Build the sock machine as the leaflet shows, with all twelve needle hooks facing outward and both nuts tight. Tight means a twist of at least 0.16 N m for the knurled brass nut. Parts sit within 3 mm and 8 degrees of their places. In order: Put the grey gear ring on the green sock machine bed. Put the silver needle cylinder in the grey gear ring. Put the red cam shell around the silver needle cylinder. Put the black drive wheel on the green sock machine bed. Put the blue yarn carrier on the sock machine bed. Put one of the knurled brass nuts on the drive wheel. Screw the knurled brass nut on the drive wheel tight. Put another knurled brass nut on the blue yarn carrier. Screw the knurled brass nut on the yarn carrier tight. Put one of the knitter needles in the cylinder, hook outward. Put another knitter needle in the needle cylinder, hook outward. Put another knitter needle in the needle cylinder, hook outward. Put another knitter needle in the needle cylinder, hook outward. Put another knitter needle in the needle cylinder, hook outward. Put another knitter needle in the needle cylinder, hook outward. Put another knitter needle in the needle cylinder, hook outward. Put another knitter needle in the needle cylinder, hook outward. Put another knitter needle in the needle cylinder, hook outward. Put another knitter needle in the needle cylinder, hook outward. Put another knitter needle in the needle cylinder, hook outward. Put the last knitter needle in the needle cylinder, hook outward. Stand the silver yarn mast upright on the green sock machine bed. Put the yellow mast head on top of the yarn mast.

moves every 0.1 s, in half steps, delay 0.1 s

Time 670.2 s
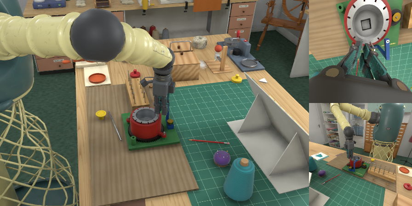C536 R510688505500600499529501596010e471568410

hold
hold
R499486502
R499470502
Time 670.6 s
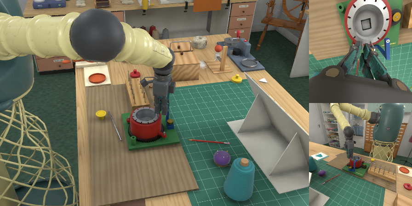C536 R510688505500600499529501596010e471567410

R499454502e486488485
R497448503
R494460513500492500500
R492474527500482500500
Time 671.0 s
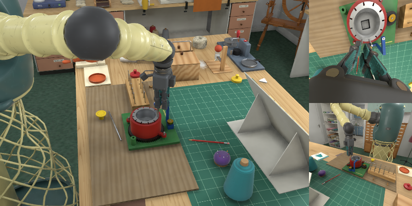C536 R510680505500600500529500596010e469565407

R489482543500472500500
R486482552500466500500e519488533
R484486555500464500500
R482492554500464500500
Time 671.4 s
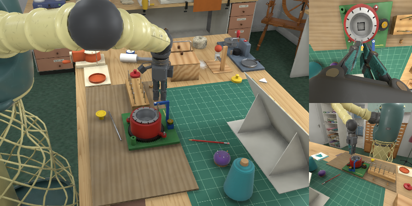C536 R507675514500600500507500600010e472561415

R484498555500464500500e523494544
R484500555502462501500
R484500555502462501500
R485496553500464500506
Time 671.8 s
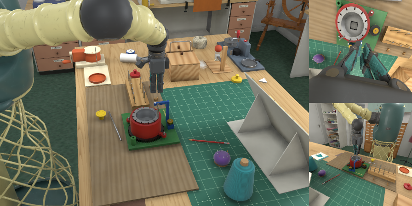C536 R504674524500600500483500599010e476560422

R484498552500464500500e523498544
R482500554500464500500
R482502554502464501500
R484504552502462501500e517504544
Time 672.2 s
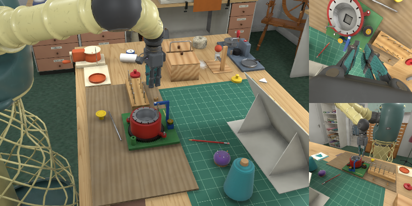C536 R501674537500600499454500589016e482558435

R482504554501462498500
R482504554501464498500
R482502554500464500500e517504547
R485502553500464500500
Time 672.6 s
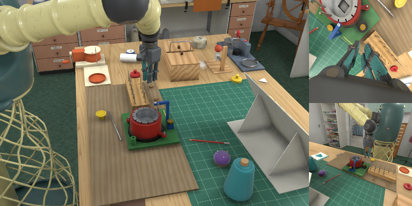C536 R497675548500600500431500573016e486559446

R485504553500464500500
R485504553502462501500e514508547
R484504555502462501500
R484504552501464498500
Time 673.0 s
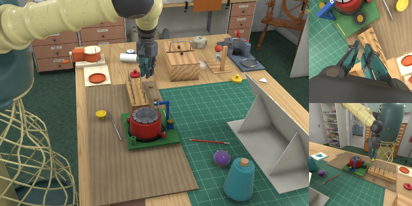C536 R494676560499600500414500550016e489560457

R484506552501464498500e510510549
R482508554500464500500
R484512552500464500500
R485512553500462500500e510516549
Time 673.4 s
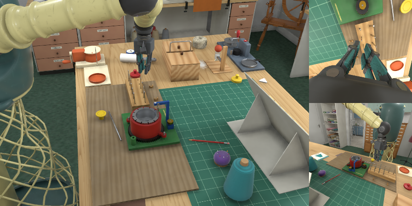C536 R491677570500600499404500529016e491561465

R484514552500462500500
R484516552502464501500
R485516553503464500500e507520549
R484522552501464498500
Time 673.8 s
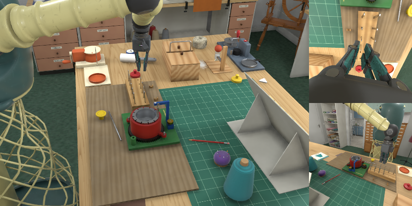C536 R488680581499600499400499501016e492564477

R488536540501472498500
R490550526500482500500e508536534
R496552510500492500500
R499544502
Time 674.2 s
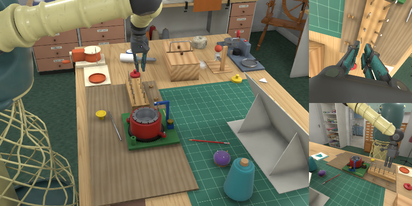C536 R485688590500600499402500480016e494570487

R498524499
hold
R499500502
hold
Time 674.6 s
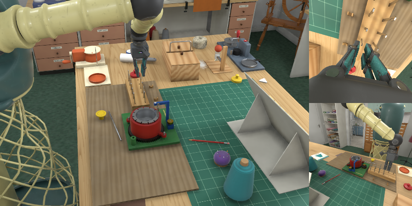C536 R485694591500600499402500479016e495574489

R500500500
hold
hold
R500500500
R501500498
